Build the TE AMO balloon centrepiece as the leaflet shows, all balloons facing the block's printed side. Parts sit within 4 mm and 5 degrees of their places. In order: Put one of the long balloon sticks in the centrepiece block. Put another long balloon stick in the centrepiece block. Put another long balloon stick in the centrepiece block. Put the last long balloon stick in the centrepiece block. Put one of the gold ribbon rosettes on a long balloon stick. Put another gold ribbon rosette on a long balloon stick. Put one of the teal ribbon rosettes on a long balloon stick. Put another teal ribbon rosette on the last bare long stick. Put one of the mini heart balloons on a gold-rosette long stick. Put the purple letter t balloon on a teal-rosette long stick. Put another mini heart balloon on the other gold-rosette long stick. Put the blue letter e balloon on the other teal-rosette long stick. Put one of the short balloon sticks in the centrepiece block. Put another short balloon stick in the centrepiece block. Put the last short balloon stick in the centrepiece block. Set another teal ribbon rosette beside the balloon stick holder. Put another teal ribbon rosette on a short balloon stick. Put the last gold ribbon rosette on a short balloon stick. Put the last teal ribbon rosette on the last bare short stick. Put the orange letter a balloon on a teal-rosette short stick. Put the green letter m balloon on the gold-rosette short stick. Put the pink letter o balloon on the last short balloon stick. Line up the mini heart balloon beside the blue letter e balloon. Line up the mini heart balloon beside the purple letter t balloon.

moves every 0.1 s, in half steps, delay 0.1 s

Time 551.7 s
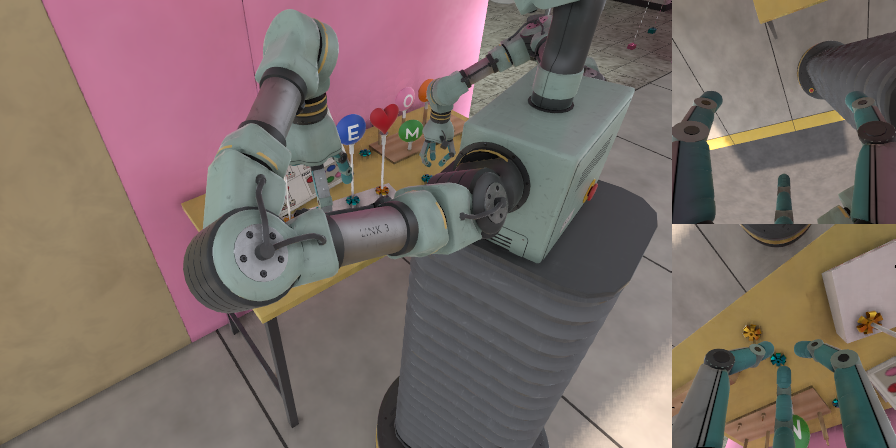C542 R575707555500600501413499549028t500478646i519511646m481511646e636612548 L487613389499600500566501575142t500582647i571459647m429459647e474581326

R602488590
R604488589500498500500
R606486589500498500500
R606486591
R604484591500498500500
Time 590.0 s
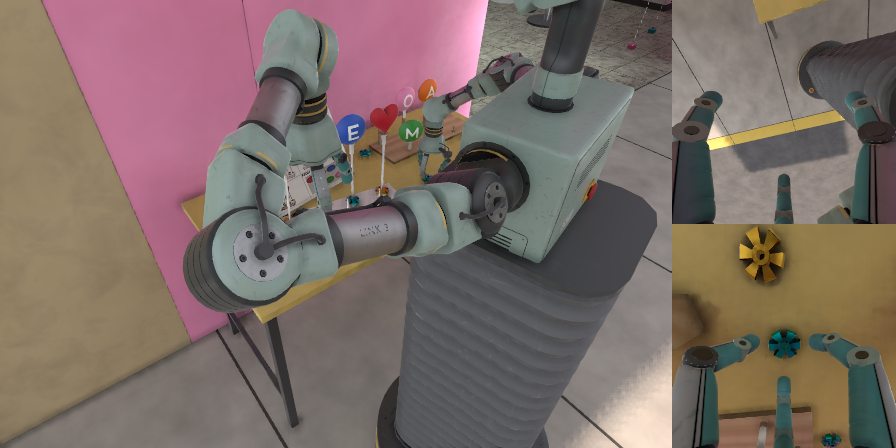C542 R576739583500600500400500505063t500460647i535520647m466520647e617635546 L487613389499600499566501575142t500582647i571459647m429459647e474581326

R500538496500494500500
R502526498
hold
hold
Rt500504500i496498500m504498500
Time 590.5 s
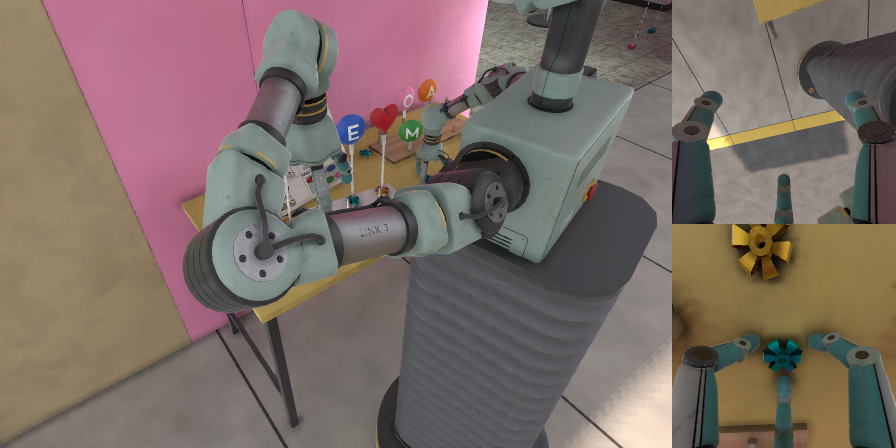C542 R576745583500600500400500500063t500460647i535520647m466519647e614641544 L487613389499600499566501575142t500582647i571459647m429459647e474581326

Rt500512500i489494500m511494500
Rt500512500
Rt500512500i489494500m511494500
R504498498t500506500i491495500m505497500
R504486498t500501500i495497500m501500500
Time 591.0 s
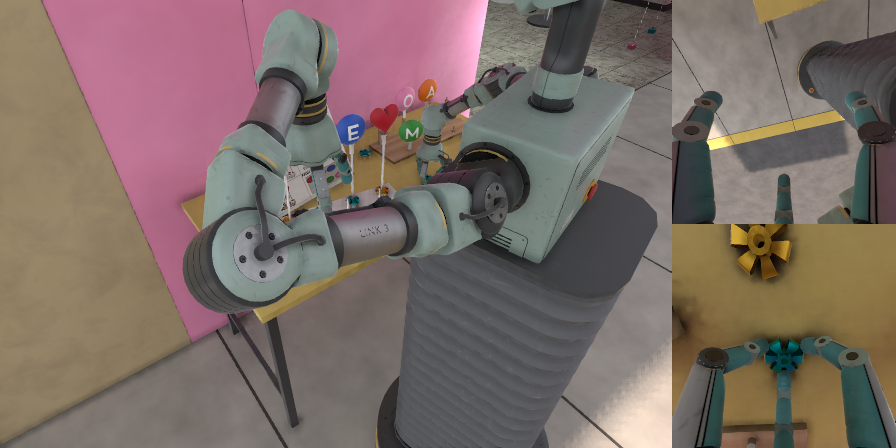C542 R576745583499600500400499500040t500472647i525515647m476514647e614641544 L487613389499600500566501575142t500582647i571459647m429459647e474581326

R504472498t500503498i497498498m505497498
R502450498t500506498i496497497m507496497
R502434498t500506498
R502428496i495497498
R502432496e521454513
